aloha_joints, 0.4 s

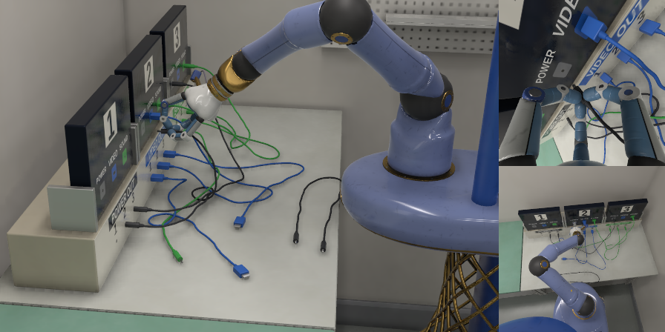R joints -53 49 -72 121 120 43 85, 631 -3 966, 74 3 -67, -67 -2 -74, 7, tips 0 -10 129, 11 5 132, -12 5 132. Torso joints 524. Base. Camera 265 1606 1645, 10 -90 -42, -99 -11 1
[-0.931, 0.863, -1.252, 2.112, 2.091, 0.754, 1.487, 0.05, 0.000, -0.010, 0.129, 0.011, 0.005, 0.132, -0.012, 0.005, 0.132, 0.524, 0.000, 0.000, 0.000]

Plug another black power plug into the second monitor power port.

[-0.911, 0.885, -1.222, 2.043, 2.087, 0.685, 1.554, 0.00, 0.000, -0.009, 0.131, -0.008, 0.000, 0.116, 0.007, 0.001, 0.116, 0.524, 0.000, 0.000, 0.000]
